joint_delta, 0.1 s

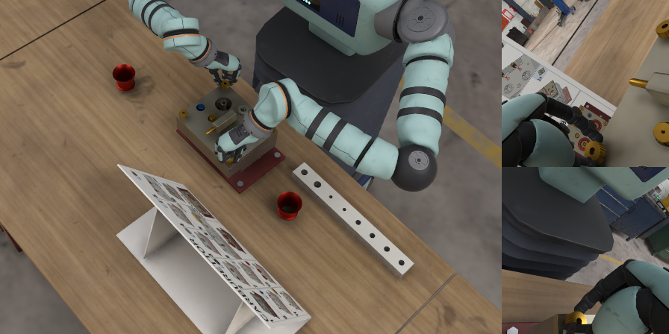R joints 54 42 -37 119 140 -116 -15, 332 -86 928, 0 0 -100, -68 73 0, 5, tips 14 26 104, 14 52 106, 5 37 53. L joints 73 49 -62 120 74 -90 88, 477 56 923, 0 0 -100, -91 42 0, 1, tips 4 -30 104, 23 -49 105, 6 -38 58. Torso joints 220. Base. Camera 1057 512 2143, -42 -29 -86, -65 76 6

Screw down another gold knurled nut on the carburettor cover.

R501498499498499500500495t499510497i501492497m500500500 L499500500499500501498499t496500500i503499500m500500499 B500500500
